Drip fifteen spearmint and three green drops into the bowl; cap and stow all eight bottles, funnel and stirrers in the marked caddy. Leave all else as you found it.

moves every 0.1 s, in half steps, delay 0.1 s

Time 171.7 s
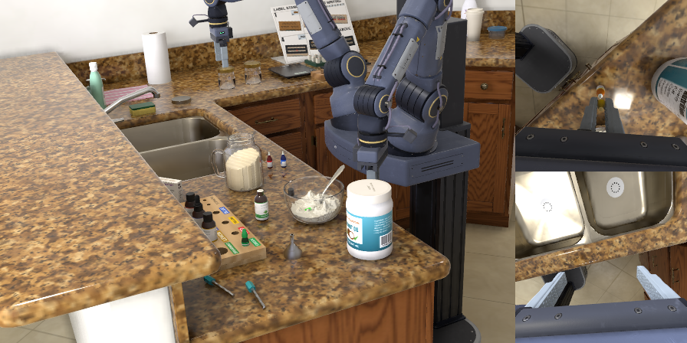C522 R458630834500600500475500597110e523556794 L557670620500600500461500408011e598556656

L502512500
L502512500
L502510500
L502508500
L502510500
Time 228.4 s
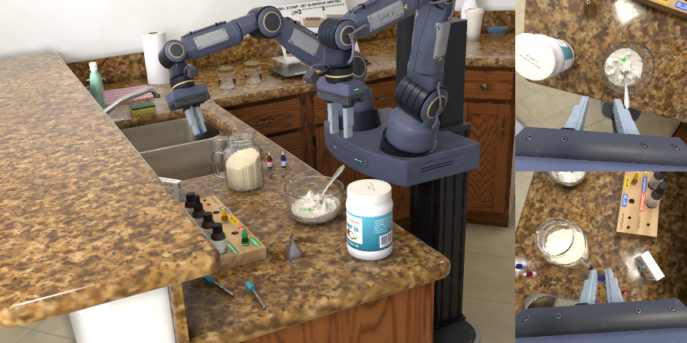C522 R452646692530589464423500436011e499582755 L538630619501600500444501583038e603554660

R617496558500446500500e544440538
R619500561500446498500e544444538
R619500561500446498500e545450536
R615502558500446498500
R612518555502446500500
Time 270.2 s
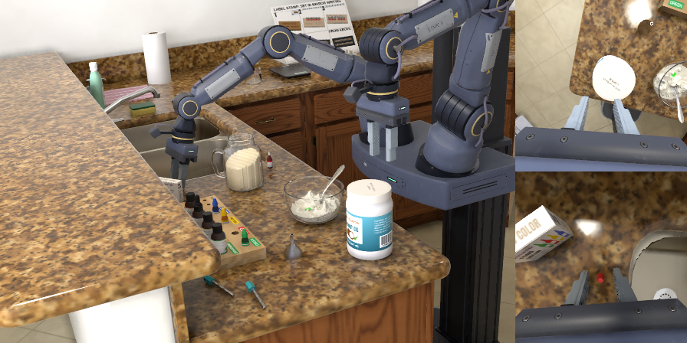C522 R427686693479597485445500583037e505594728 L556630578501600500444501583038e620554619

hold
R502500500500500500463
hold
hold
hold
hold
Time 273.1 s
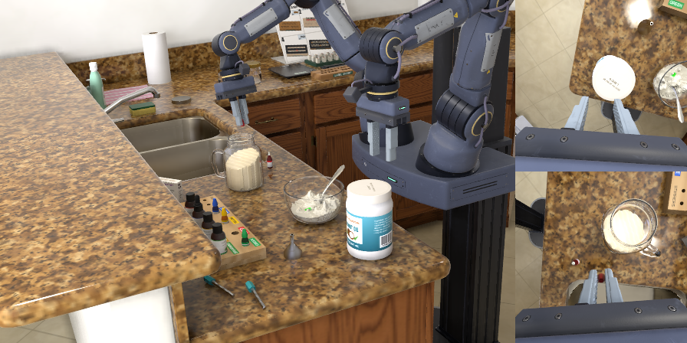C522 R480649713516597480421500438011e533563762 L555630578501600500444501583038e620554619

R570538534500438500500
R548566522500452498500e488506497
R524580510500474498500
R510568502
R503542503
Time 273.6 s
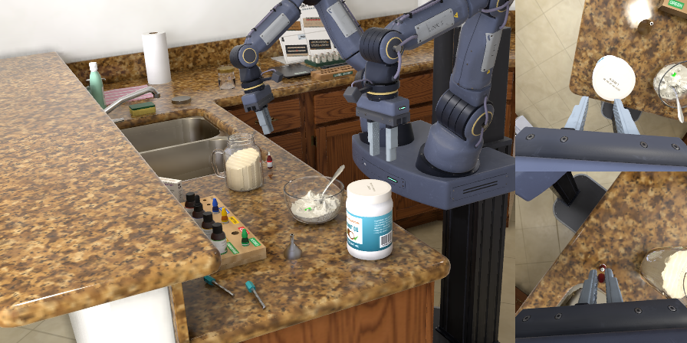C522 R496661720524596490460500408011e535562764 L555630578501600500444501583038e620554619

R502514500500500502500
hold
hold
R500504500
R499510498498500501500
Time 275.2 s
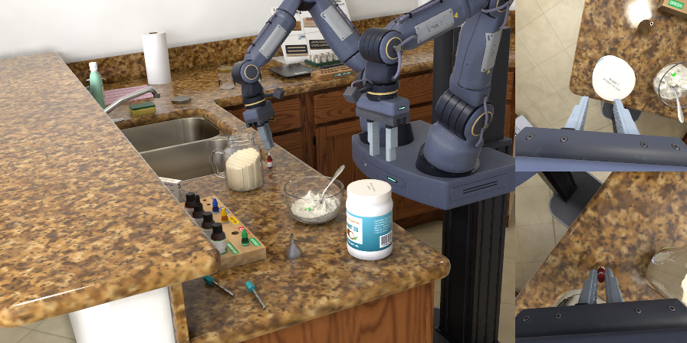C522 R496672719523597489460499408011e530565763 L556630578501600499444501583038e620554619

R504510501
R504510501
R504508501
R502508500
R502508500
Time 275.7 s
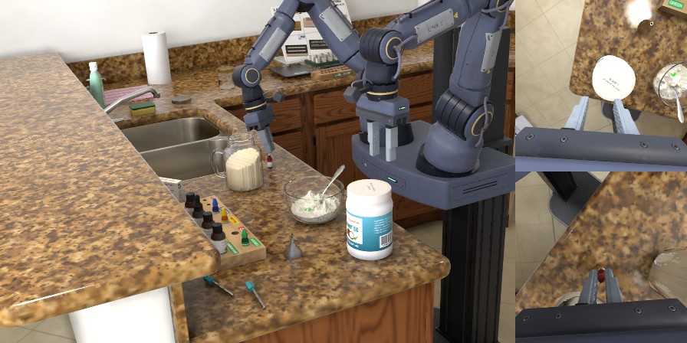C522 R496674719523597489460499408011e529566763 L556630578501600499444501583038e620554619

R502510500
R502510500
R502508500
hold
hold
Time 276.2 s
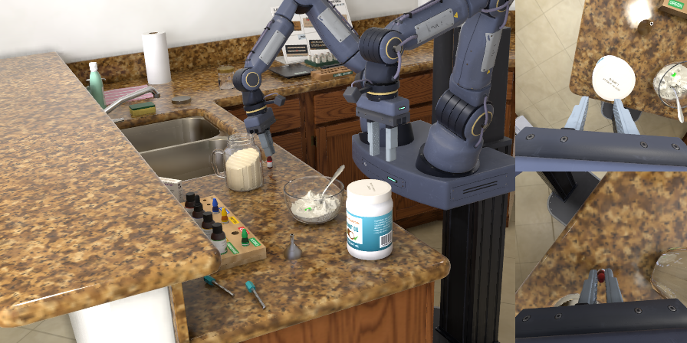C522 R496677719523597489460499408011e527567763 L556630578501600499444501583038e620554619

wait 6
R500498500500500500518
hold
hold
hold
hold
hold
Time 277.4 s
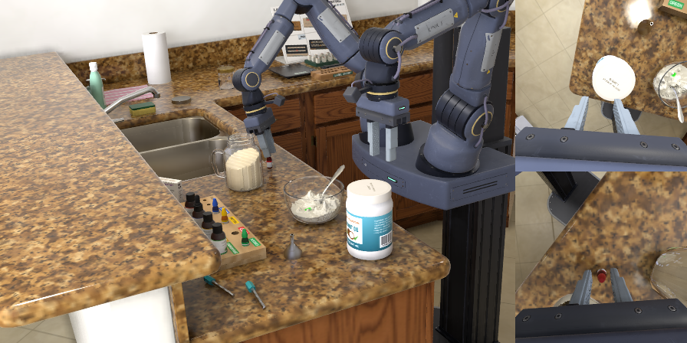C522 R496677719523597489460499408029e527567763 L556630578501600499444501583038e620554619

R497502505512492526500
R492504508523484549500
R495498503517486539500
hold
hold
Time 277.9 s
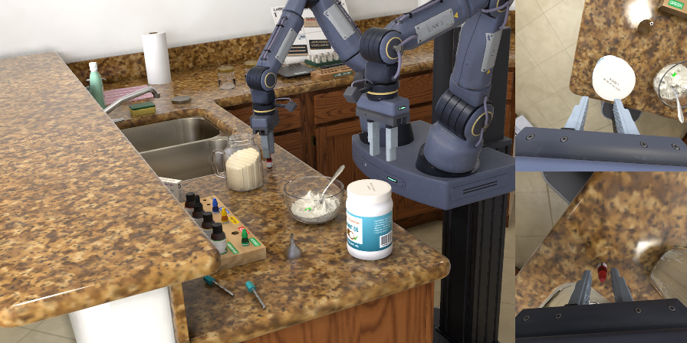C522 R495677720501600500468500405029e533562759 L556630578501600500444501583038e620554619

hold
hold
hold
R504500501500500502471
R502500500
hold
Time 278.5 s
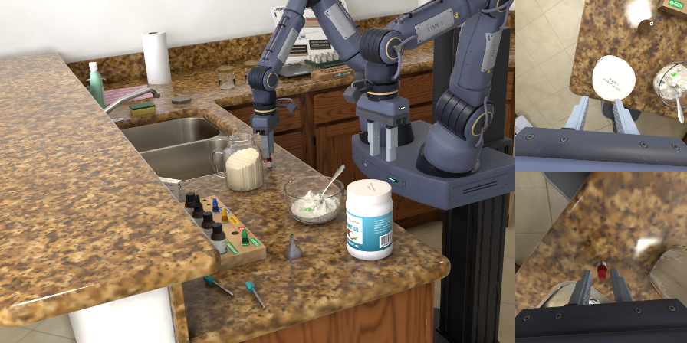C522 R494677720500600500468500405029e533562759 L556630578501600500444501583038e620554619

hold
hold
hold
hold
hold
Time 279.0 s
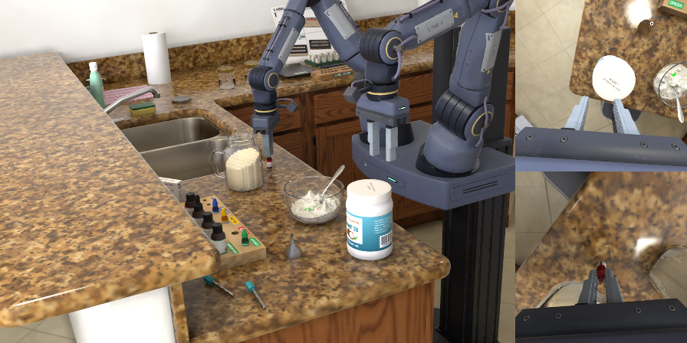C522 R494677720500600500468500405011e533562759 L556630578501600500444501583038e620554619

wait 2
R502500500500520500500
R502502500500558500500
R502506500500588500500
R502506500498600500500
R501506502498600500500
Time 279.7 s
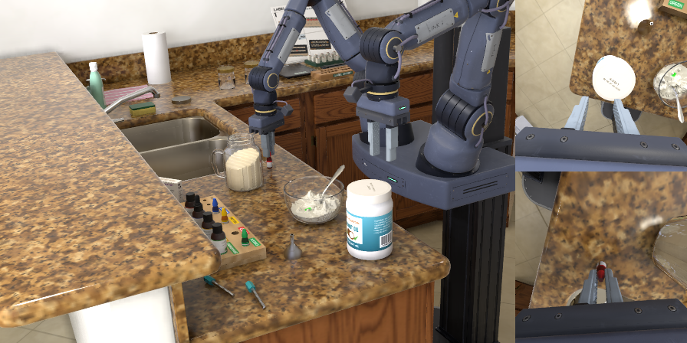C522 R494677720500600500430500428011e533561757 L556630578501600499444501583038e620554619

R501506502500598500500
R501506502500600500500
R501506502500598500500
R501506502500600500500
R501504502500598500500
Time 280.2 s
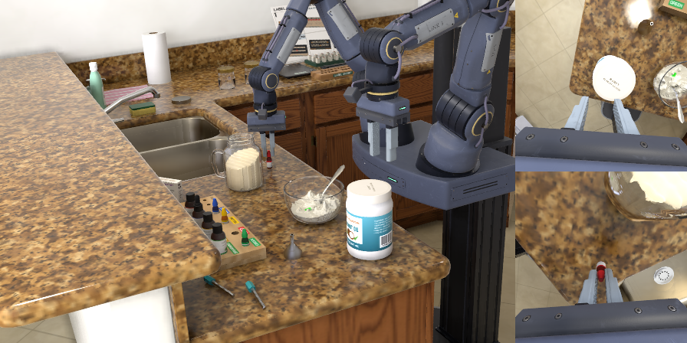C522 R495677720500600500400500509011e535560752 L556630578501600500444501583038e620554619

R501506502500600500500
R501506502500600500500
R501506502500600500500
R501504502500600500500
R501504502500598500500
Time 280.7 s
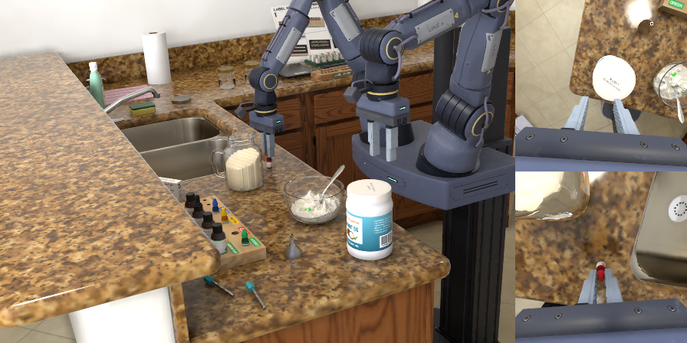C522 R494678719500600499445500584011e537558746 L556630578501600500444501583038e620554619

R501506502500598500500
R501506502500598500500
R501506502500600500500
R501506502500598500500
R501506502500600500500
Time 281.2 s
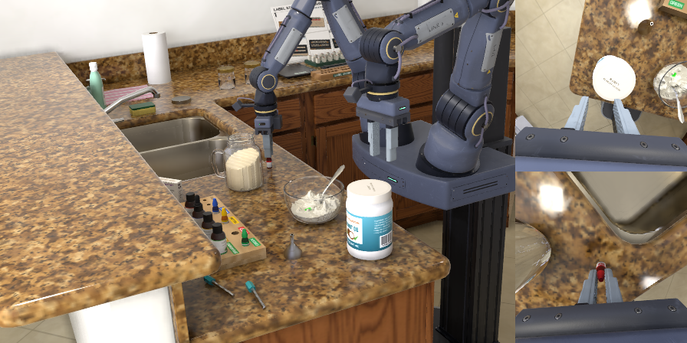C522 R494678719500600499530501595011e539557738 L556630578501600500444501583038e620554619

R501504502500600500500
R501506504500600500500
R503506505500598500500
R503506505502598500500
R503504503502600499500
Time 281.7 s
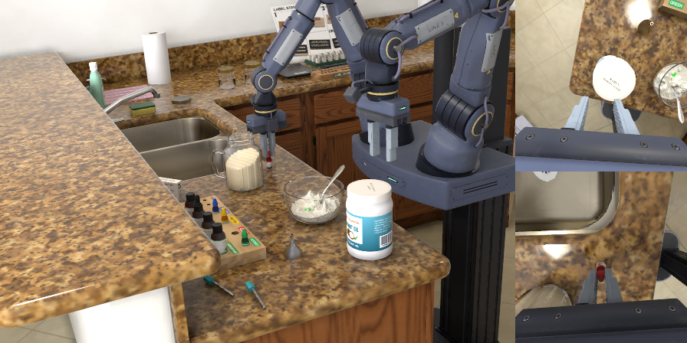C522 R494678720499600499593501536011e542557729 L556630578501600500444501583038e620554619

R503506503500598498500
R503506503500590500500
R503506503500554500500
hold
hold
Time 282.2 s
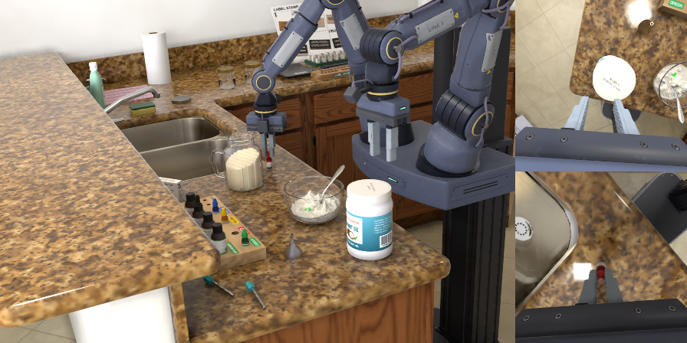C522 R494678720499600500595501469011e545559719 L556630578501600500444501583038e620554619

R503504503500500500518
R503500503
R503498503
hold
hold
R501498502
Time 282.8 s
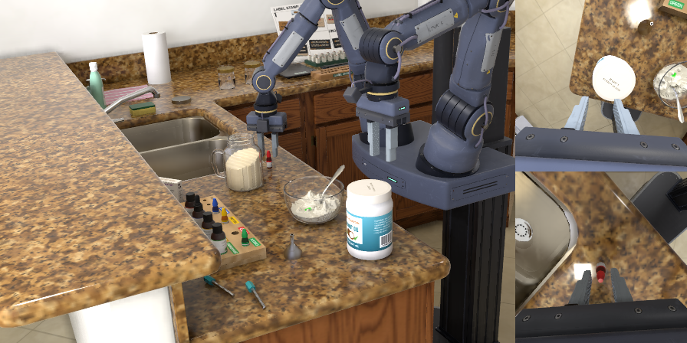C522 R494678720499600500595501468029e545559719 L556630578501600500444501583038e620554619

hold
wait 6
R501500502500454500500
R501500502500408500500
R500500502500388500500
R500500502500388500500
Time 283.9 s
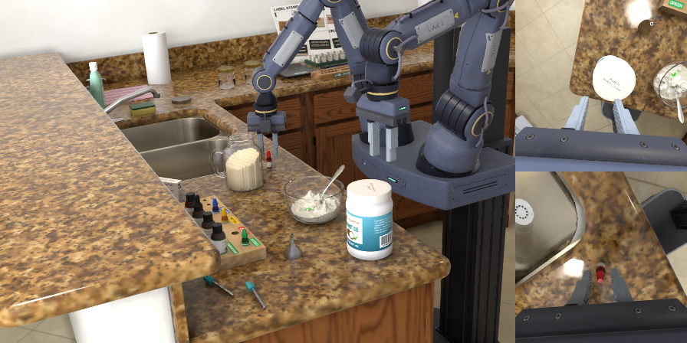C522 R494678720500600500600500500029e544558723 L556630578501600500444501583038e620554619

R502498500500388500500
R502498500500388500500
R501498502500386498500
R501498502500386498500
R501500502498386500500
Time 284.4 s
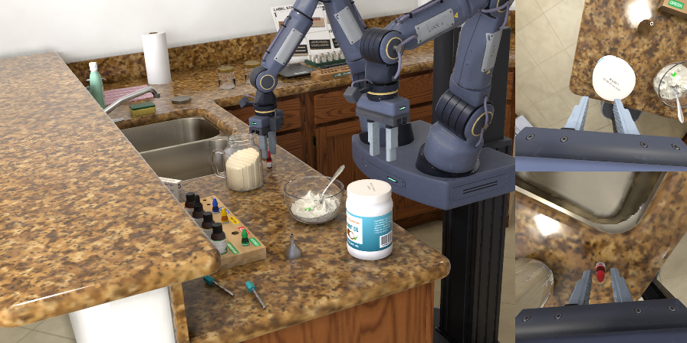C522 R494678720500600500551500586029e540557735 L556630578501600500444501583038e620554619

R501500502498386500500
R501498502500388500500
R502498500500388500500
R502498500500384500500
R501498502500386500500
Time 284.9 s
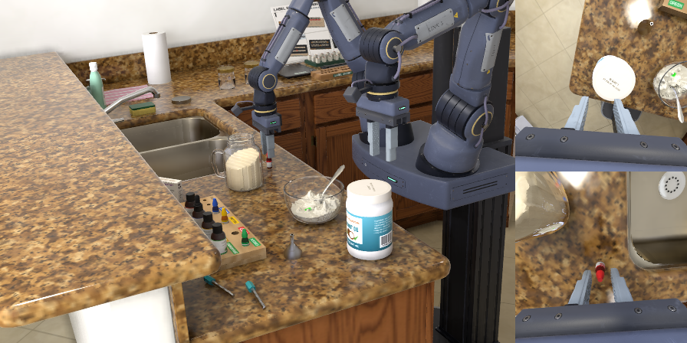C522 R494677720501600500452500588029e537558745 L556630578501600500444501583038e620554619

R501498502500388500500
R504500501498386500500
R502500500498388500500
R501500502500386500500
R500500502500388500500
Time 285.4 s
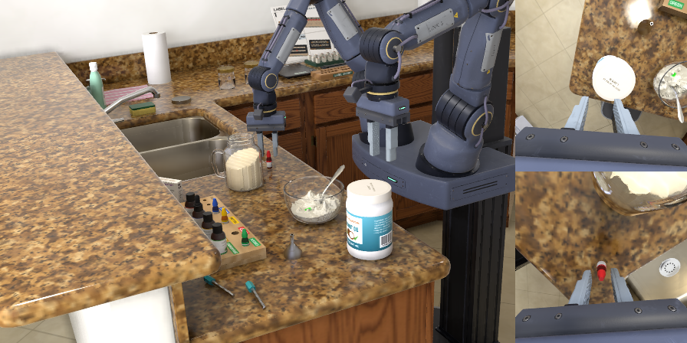C522 R495677720501600500400501503029e535560752 L556630578501600500444501583038e620554619

R502498500500386500500
R502498500498386500500
R501498502498394500500
R500498502500434500500
R502498500500474500500
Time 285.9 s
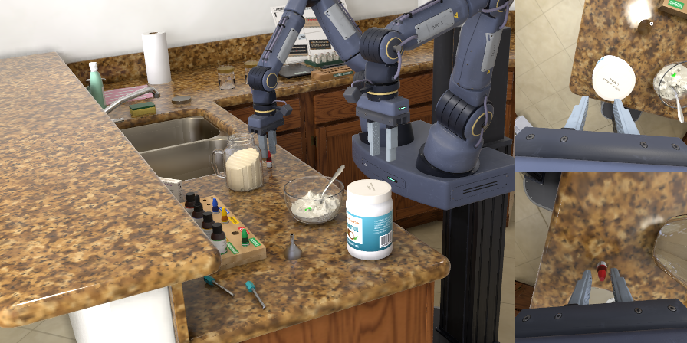C522 R494677720501600500444501417029e533562758 L556630578501600500444501583038e620554619

hold
hold
R501500502500500500471
hold
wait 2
R502498500
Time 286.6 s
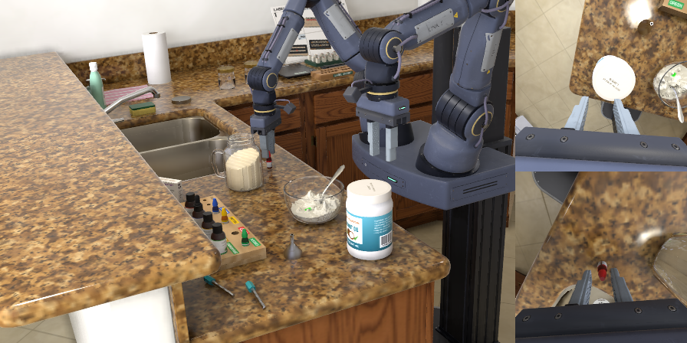C522 R494677720501600501454501411022e533562759 L556630578501600500444501583038e620554619

hold
hold
hold
R502502500500522502500
R502506500500560502500
R502508500500588500500
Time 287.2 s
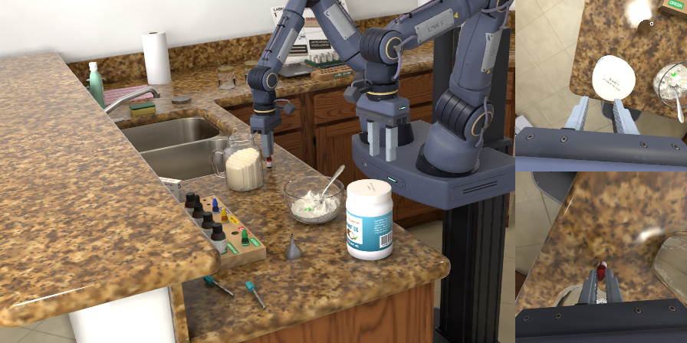C522 R494677720500600500449501414012e533562759 L556630578501600499444501583038e620554619

R502508500500598500500
R501508502500600500500
R501508502500600500500
R501508502500602500500
R501508502500602500500
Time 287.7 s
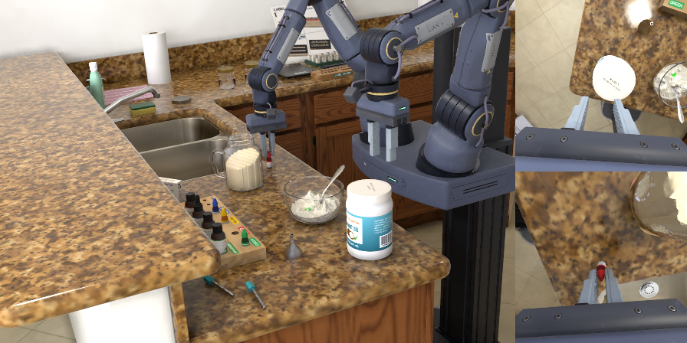C522 R494678720500600500402500481011e534561754 L556630578501600500444501583038e620554619

R501508502500598500500
R501508502500600500500
R501506502502600500500
R501508502502602500500
R501508502500600500500
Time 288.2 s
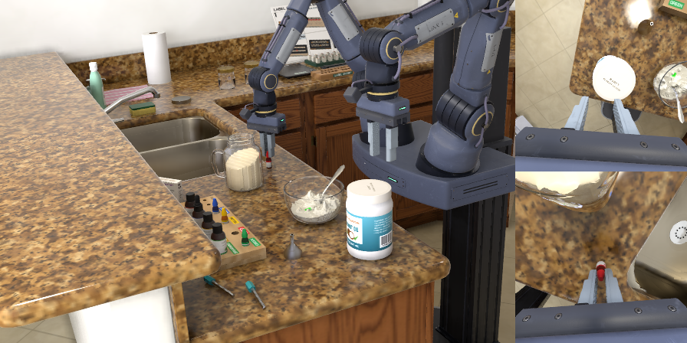C522 R494678720500600500425500566011e536559748 L556630578501600500444501583038e620554619

R503508505500600500500
R503508505500602500500
R503508503500600500500
R503508503500600500500
R503508503500600498500
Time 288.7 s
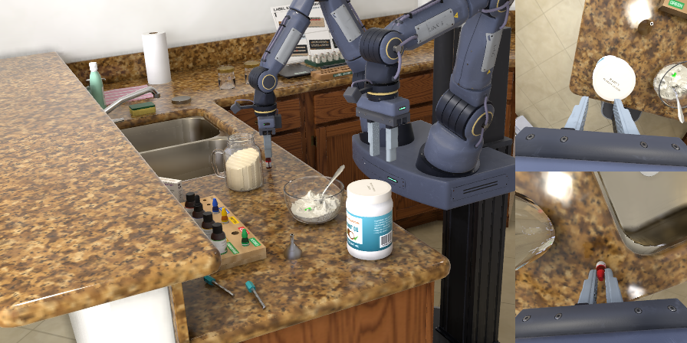C522 R494678720500600500505500600011e538558741 L556630578501600500444501583038e620554619

R503508505500600498500
R503508505502600500500
R503508505502602500500
R503508503500600500500
R503508503500600500500
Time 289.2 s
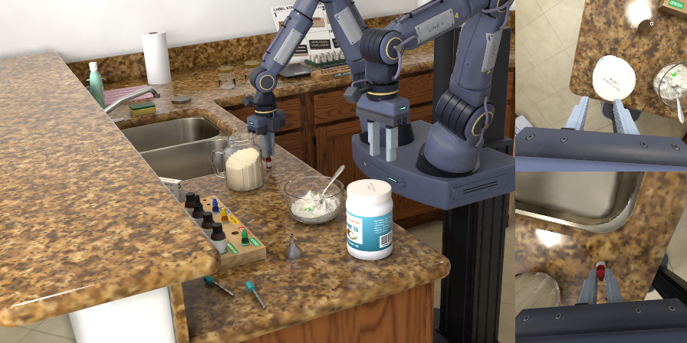C522 R494678720500600500581500559011e541557732 L556630578501600500444501583038e620554619

R503508503500600498500
R503508503500602498500
R501508502500588500500
R503508503502548500500
hold
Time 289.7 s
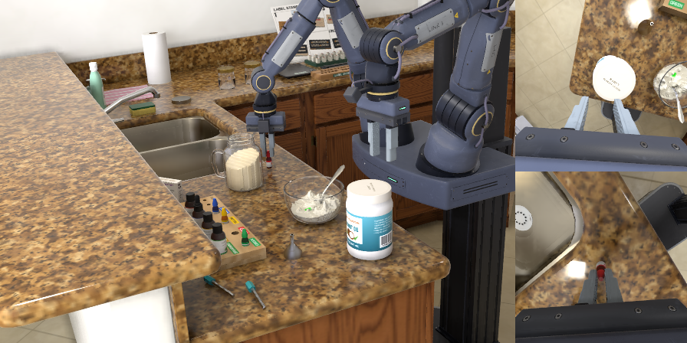C522 R494678720500600500597500476011e544558722 L556630578501600500444501583038e620554619

hold
R503502505500502500518
R503498505
hold
hold
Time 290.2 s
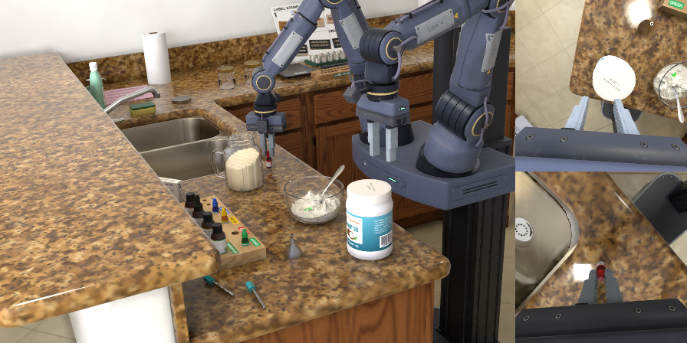C522 R494678720500600501595501469011e544558721 L556630578501600500444501583038e620554619

hold
hold
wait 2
R503498505504468499500
R502500507511438499500
R500500506513424499500
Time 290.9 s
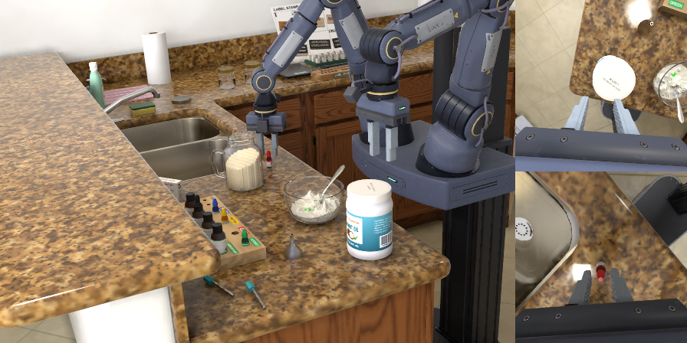C522 R494678720500600502597500477029e544558721 L556630578501600500444501583038e620554619

R500500506515424500500
R498500508514424501500
R498500508513424505500
R497498505511424507500
R497498505510426509500
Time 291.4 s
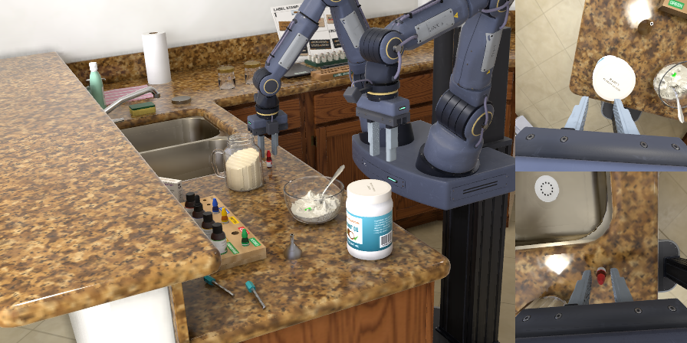C522 R494678722494599513589500545029e545558722 L556630578501600500444501583038e620554619

R497498503510424511500
R497498503508424510500
R495498503507424512500
R495500503505424514500
R497500497503426513500
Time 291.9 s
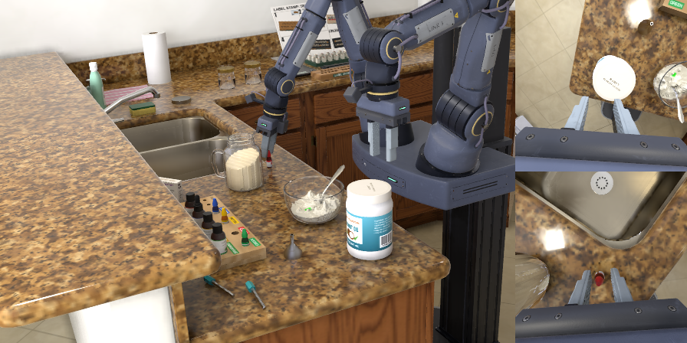C522 R492677722476596510539500592029e548555728 L556630578501600500444501583038e620554619

R499500498500426515500
R499500496499424514500
R501498496497426514500
R500498498497440512500
R502498499496452509500
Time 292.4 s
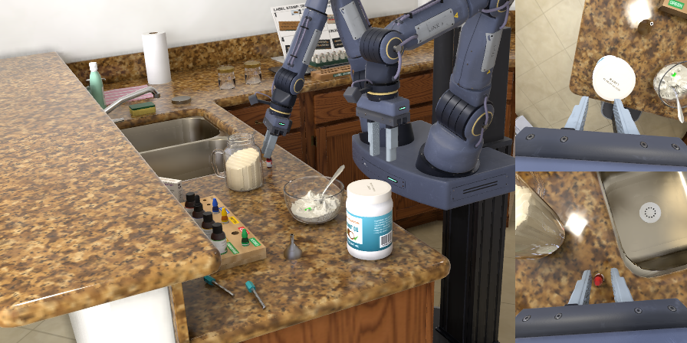C522 R492678721464593489473501596029e546554742 L556630578501600500444501583038e620554619

R503500497496458507500
R502500499497460505500
R502498499495464505500
R502498500495468505500e491522576
R504498499495468505500
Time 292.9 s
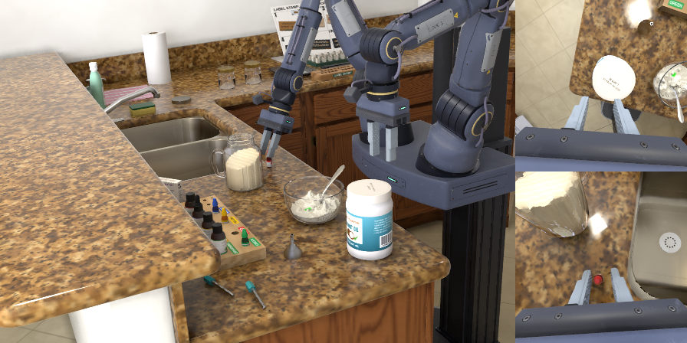C522 R492678720465589472437500578029e543558763 L556630578501600500444501583038e620554619

R505500495495468505500
R504500499495464503500e493532568
R504498499495460505500
R505498497493458504500
R507498498491454504500e491546568
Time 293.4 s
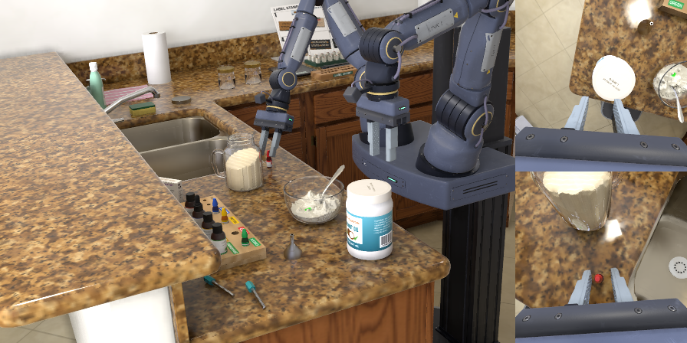C522 R493678720473587458416501554029e541565780 L556630578501600500444501583038e620554619

R509498498489442503500
R509498498488436505500
R506498501491460504500
hold
R502498499500498500500
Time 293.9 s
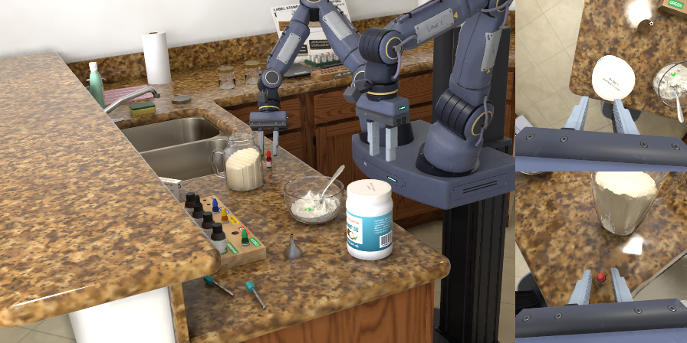C522 R494677719493582443401500513029e539579797 L555630579501600500444501583038e620554619

hold
hold
R502500500500500500471
hold
hold
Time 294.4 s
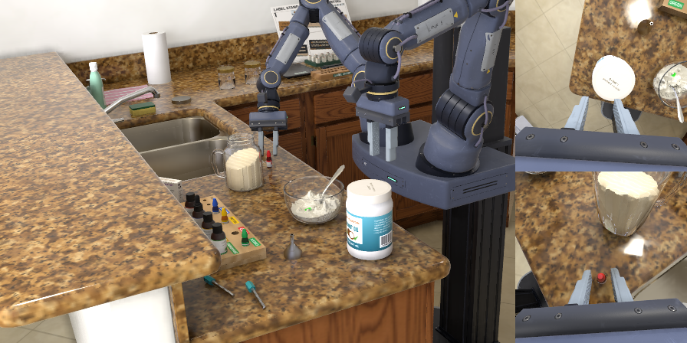C522 R494677719494582443401501512029e539579798 L555630578501600499444501583038e620554619

hold
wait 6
R502498499
hold
hold
R502490499 L508500494
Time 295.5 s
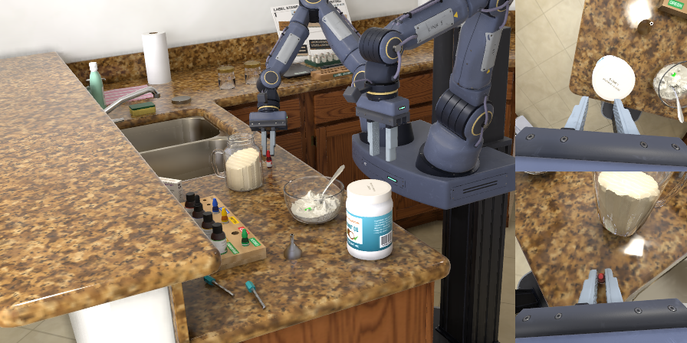C522 R494677719494582443401501512011e538579797 L555630578501600499444501583038e620554619

R498450491 L536500464
R495408480500502500500 L568500428
R495384470 L585500410
R499382463500504500500 L577500414501500502500
R496382460 L551498445
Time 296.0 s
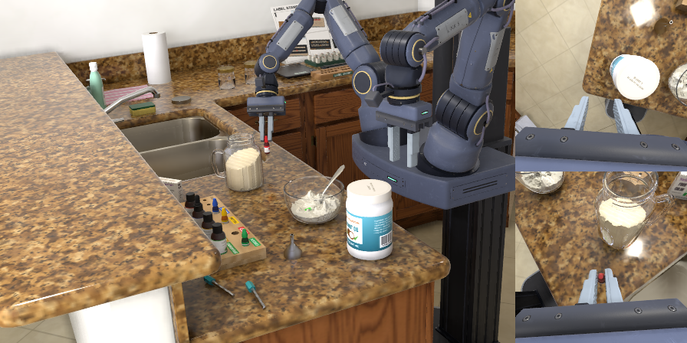C522 R493662715493582443401500513011e546570793 L566630566501600500444501583038e622554619

R493388453498504500500e534464463
R487402439
R485418420498502500500
R482444399500504502500
R480472392500504502500 L502500500
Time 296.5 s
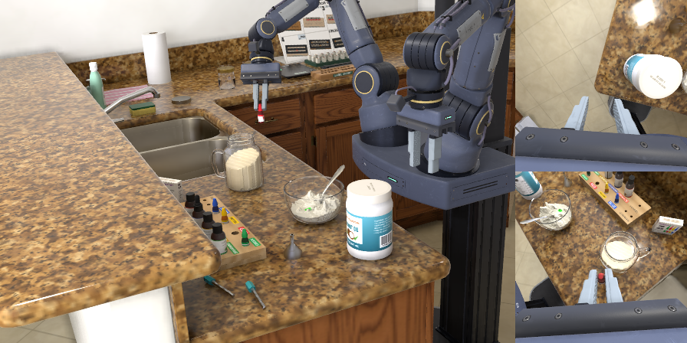C522 R490635700492582443401501516011e551562783 L573630559500600500445500583038e622555618

R481488386498504500500
R481496386498504500500
R482500384500504502500
R480502382500504502500
R481502380500504502500
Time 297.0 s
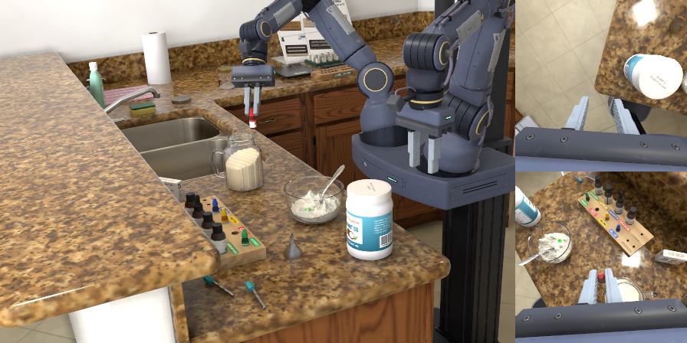C522 R485631670490582444402501519011e530567770 L573630559500600500444500583038e622555618

R478500381500504502500
R477498381500506502500
R477496381e459538395
R478498383498504501500
R479504385498504500500
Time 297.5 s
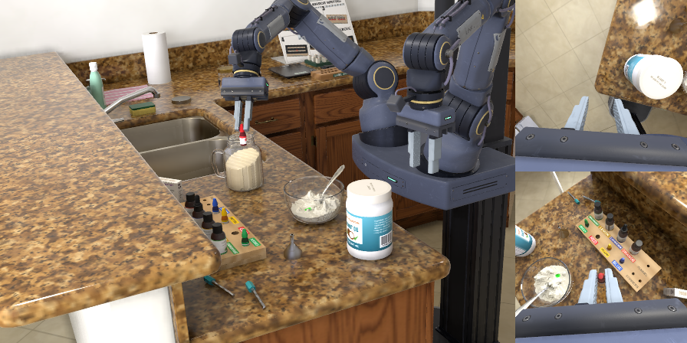C522 R479631638487582445403500523011e517574743 L573631559500600500444500583038e622555618

R480520390498504501500
R481542396500504502500
R481570413500504502500
R482592432500506502500
R484602449
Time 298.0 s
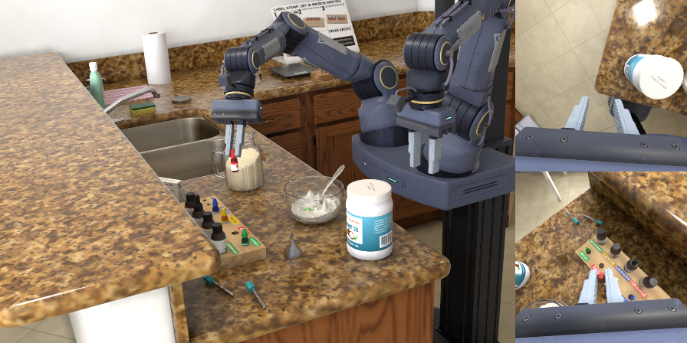C522 R475639610486582445403500526011e513587715 L573631559500600500444500583038e622555618

R490600458498504500500
R493590471
R496572484
R497546495
hold
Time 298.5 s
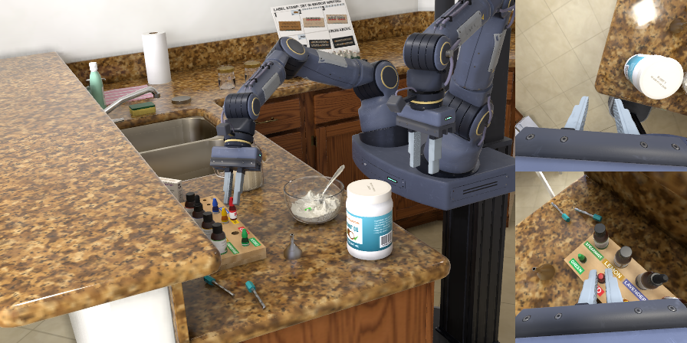C522 R472663599484582445404501528011e512602703 L573631559500600500444500583038e622555618

hold
R501498504
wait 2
R501498504 L501498504
R500498506
hold
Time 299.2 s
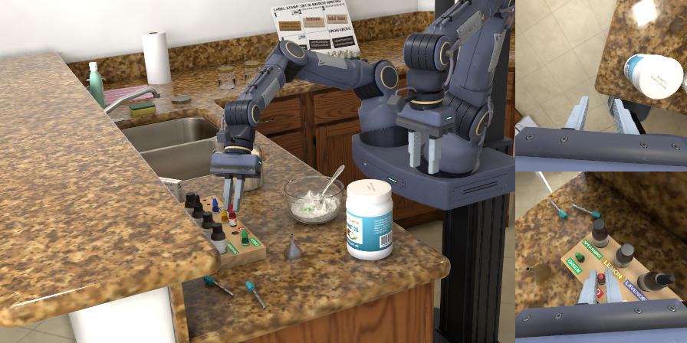C522 R472666599484582445404501529011e511603702 L573631559500600500444500583038e622555618

L499498504
hold
hold
R503502505486500505500
R506508508471502509500e478488548
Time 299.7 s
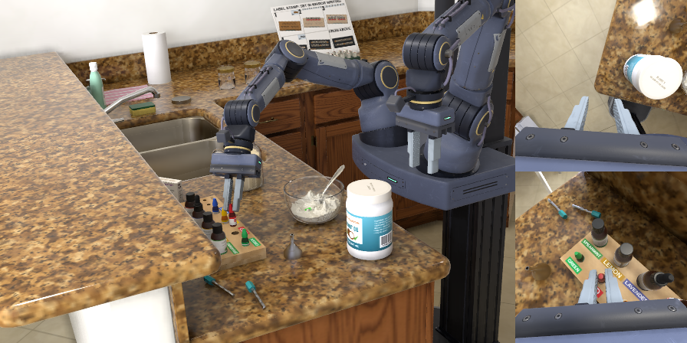C522 R472666599484582445404501529011e511603703 L572631559500600500444500583038e622555618

R509510513464502512500
R510508511467500510500
R509504506480498507500
R503502503491498502500
R501498502498500500500
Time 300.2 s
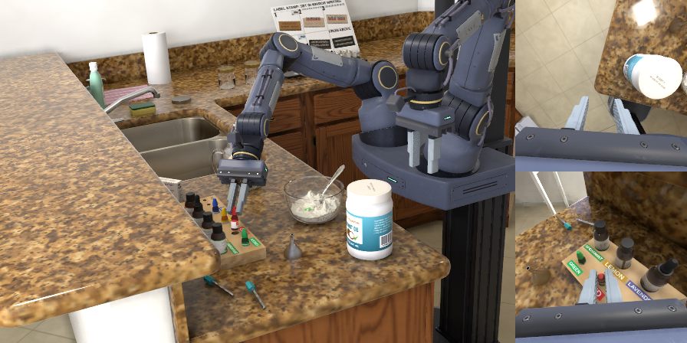C522 R473668601478564427404500529011e508599713 L572631559500600500444500583038e622555618

hold
hold
hold
R501502504
R500506506
R500510506
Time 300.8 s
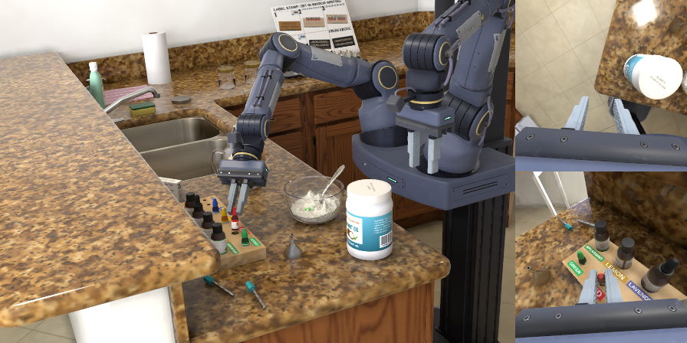C522 R473668601478564426404500529011e507599713 L572631559500600500444500583038e622555618

R501508504
R503506505
R504502507
R504500509
R504502509
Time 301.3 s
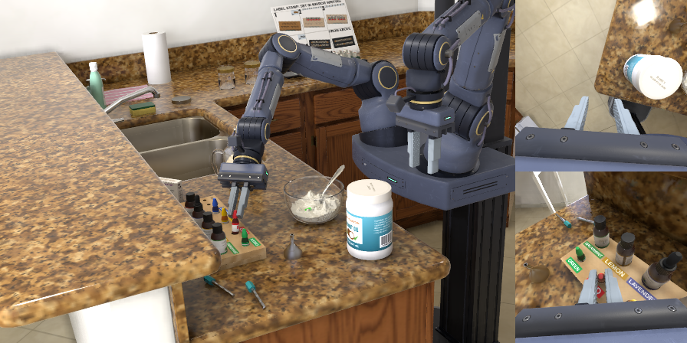C522 R474670601478564426404500529011e507599713 L572631559500600500444500583038e622555618

R503504505507500498500
R500504500516500496500
R499502498520500493500
R499502498520500493500
R499502496518500494500
